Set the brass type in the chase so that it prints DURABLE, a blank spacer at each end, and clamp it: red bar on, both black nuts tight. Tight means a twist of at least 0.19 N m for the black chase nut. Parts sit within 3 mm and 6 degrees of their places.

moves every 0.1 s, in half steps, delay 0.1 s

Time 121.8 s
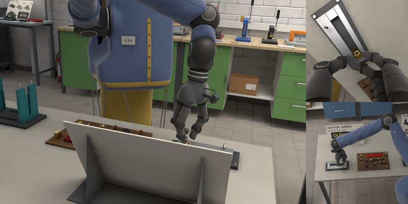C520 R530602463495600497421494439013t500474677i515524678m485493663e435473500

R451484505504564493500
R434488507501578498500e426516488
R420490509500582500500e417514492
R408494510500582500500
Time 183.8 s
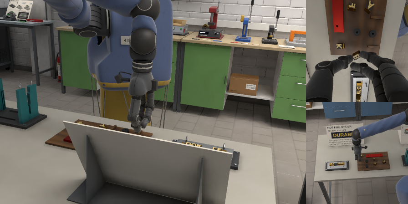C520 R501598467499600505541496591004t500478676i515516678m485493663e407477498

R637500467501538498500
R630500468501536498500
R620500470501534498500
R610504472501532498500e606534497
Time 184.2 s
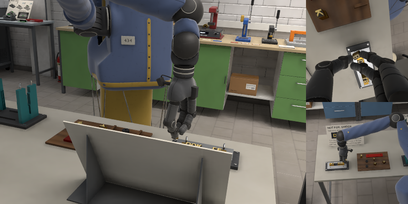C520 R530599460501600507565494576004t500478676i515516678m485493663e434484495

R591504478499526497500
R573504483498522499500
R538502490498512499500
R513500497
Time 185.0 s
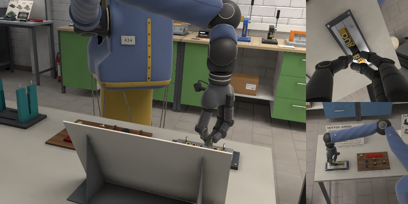C520 R549600455503600507577493563004t500478676i515516678m485493663e449489495

R499500502496500498500
R495506502490502493500
R492514503489502490500
R494518504493500488500
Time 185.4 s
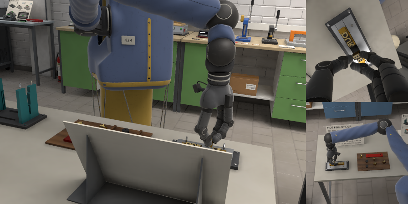C520 R548602454506600503578493563004t500478676i515516678m485493663e442490494

R497520505496500489500
R498518504498500495500
R505510503
R512502499
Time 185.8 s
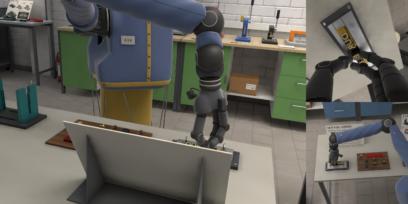C520 R548606455512599500577491563004t500478676i515516678m485493663e438493492

R512498499
R506498501
hold
R501498503
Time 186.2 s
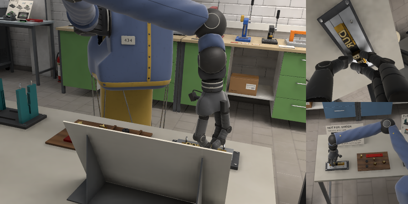C520 R549607454512599500577490563004t500478676i515516678m485493663e439494492

hold
hold
Rt500495500i500504499
R501498503
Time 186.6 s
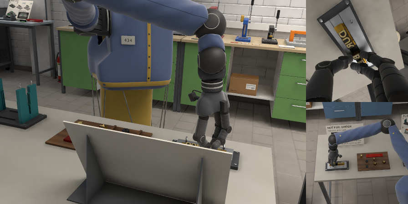C520 R549607454512599500577490563004t500478676i515516678m485493663e439494492

Rt500495499
Rt500498500i500505500
Ri500505501
Rt500501501
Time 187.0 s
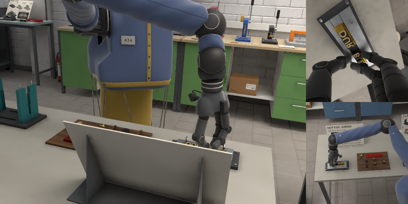C520 R549607454512599500577490563012t500473676i515522677m485493663e439494492

hold
hold
hold
R501484503
R503472504499500502500
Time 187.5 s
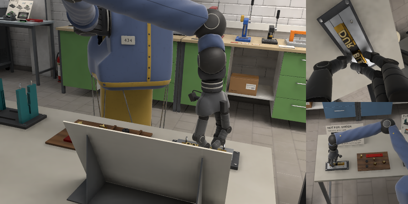C520 R549606454512599500577490563012t500474677i515524678m485493663e439493492

R503468504500500513500
R499474506500496522500e583468526
R476480517500486518500
R439482528500476509500
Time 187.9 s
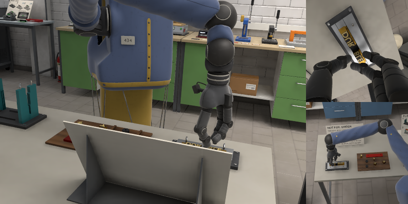C520 R547601456501600501575499566012t500474677i515524678m485493663e446486496

R404486537499468502500
R387488545500460500500
R376492553502452501500e381468506
R371494557501448503500e375466514
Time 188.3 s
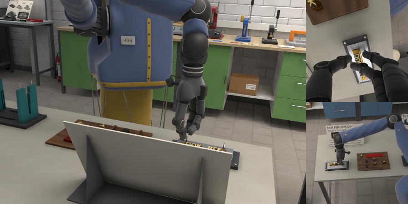C520 R523599464501600500552500585012t500474677i515524678m485493663e423479496

R364496562501446503500e370472519
R357498563502446501500e362478526
R358500561502446501500e367484530
R364504558501448503500e374492534
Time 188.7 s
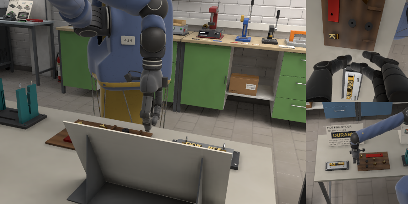C520 R493599477501600499515500599012t500474677i515524678m485493663e393473502

R372508555501450503500e382498535
R386510551503456504500e391502535
R403510543503462504500e409508531
R422510535501470503500e427512526
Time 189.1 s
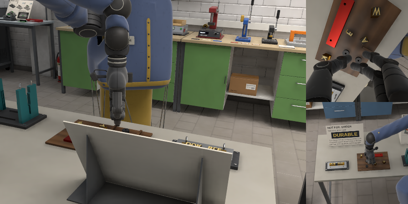C520 R468601488500600500481500598012t500474677i515524678m485493663e369473510

R456506521502482501500e456508516
R488500507e487504505
R502498501501500503500e502504496
Re502504496
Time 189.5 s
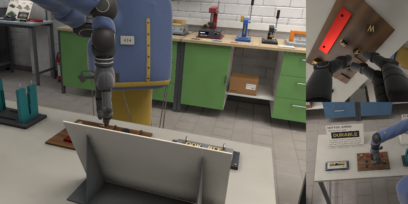C520 R462602490500600500473500596012t500474677i515524678m485493663e364473512

hold
hold
R498504504
R498512504
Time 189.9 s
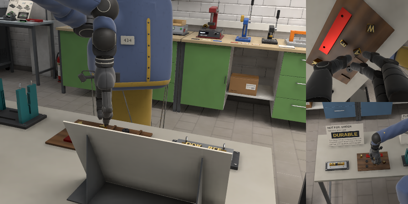C520 R462602490500600500474500596012t500474677i515524678m485493663e364474512

R499518502
R501522503
R501524503
R501522503
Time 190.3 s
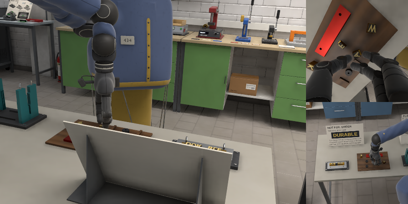C520 R462608490499600500474499596012t500474677i515524678m485493663e365477510

hold
hold
hold
R504498502
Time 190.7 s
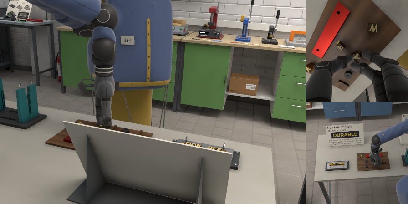C520 R461609490500600500474499596012t500474677i515524678m485493663e365478510

hold
hold
R502498501
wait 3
Rt500506500i500496501
hold
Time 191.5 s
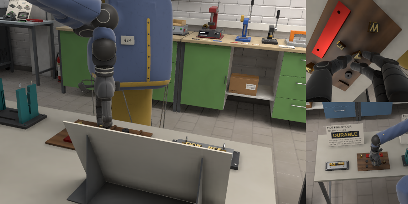C520 R462610490500600500474500596012t500474677i515524678m485493663e365478510

hold
Ri500496500
Rt500502500i500495500
Rt500503499i500495500
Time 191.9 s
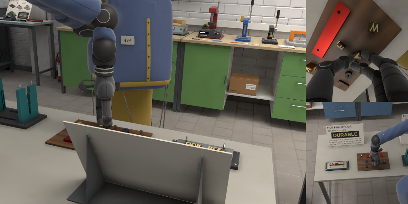C520 R462610490500600500474500596004t500479677i515519679m485493663e365478510

Rt500504499i500495500
Rt500504498i500494499
Rt500504498
Rt500504498
